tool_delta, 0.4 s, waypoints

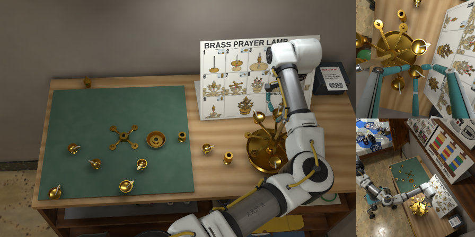R 367 1041 718, 0 100 0, 21 0 98, 36, tips 0 -25 199, 21 12 199, -21 12 199. Base. Camera 1183, 2 83 55, 100 -3 0

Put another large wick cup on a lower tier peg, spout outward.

R500500501500500500498t500502500i499499500m501500500 B500500500
